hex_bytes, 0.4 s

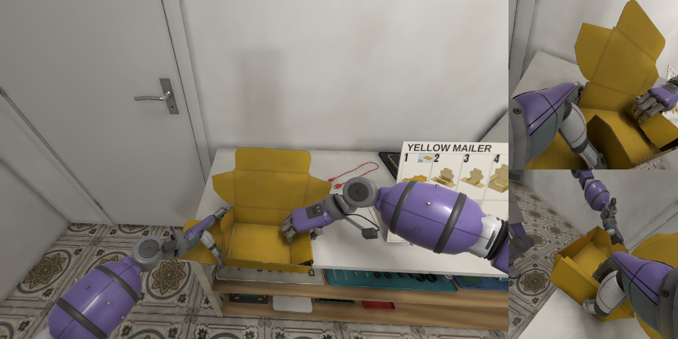R 133 518 284, -4 100 5, -100 -4 -1, 32, tips 16 23 123, 20 71 124, 4 70 124, -12 68 121. L -60 526 293, 88 47 -9, -13 5 -99, 96, tips 14 37 105, 20 -132 105, 4 -130 108, -12 -131 105. Base. Camera 1315, 0 66 75, 100 0 0

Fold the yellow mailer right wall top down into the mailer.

7CD80B7817F881488CA0C7D661A8B07FF8F18427FD88181E8008038078008008008008008000007F67EE81880080080080284D84180084783B800800800
